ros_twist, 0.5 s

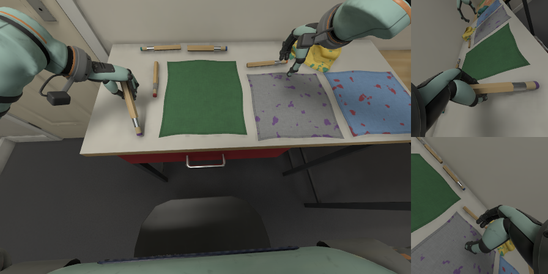R 508 -237 968, 0 0 -100, 100 0 0, 45, tips 13 11 105, 18 68 105, 3 68 105. L 469 181 908, 0 0 -100, -51 86 0, 0, tips 12 -36 104, 18 -43 105, 3 -43 105. Base. Head -3 52. Camera 189 -4 1242, 41 -4 -91, -6 -100 1

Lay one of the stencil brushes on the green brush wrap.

right_twist: {linear: {x: 0.000, y: -0.001, z: 0.000}, angular: {x: 0.00, y: 0.00, z: 0.00}}
right_gripper: {position: 0.045}
right_thumb: {thumb_x: 0.000, thumb_y: 0.000, thumb_z: 0.000}
right_index: {index_x: 0.000, index_y: 0.000, index_z: 0.000}
right_middle: {middle_x: 0.000, middle_y: 0.000, middle_z: 0.000}
left_twist: {linear: {x: 0.007, y: -0.117, z: -0.002}, angular: {x: 0.00, y: 0.01, z: 0.66}}
left_gripper: {position: 0.000}
left_thumb: {thumb_x: 0.001, thumb_y: -0.013, thumb_z: -0.007}
left_index: {index_x: 0.000, index_y: 0.010, index_z: -0.005}
left_middle: {middle_x: 0.000, middle_y: 0.003, middle_z: -0.002}
cmd_vel: {linear: {x: 0.000, y: 0.000}, angular: {z: 0.000}}
head: {pan: 0.00, tilt: 0.00}
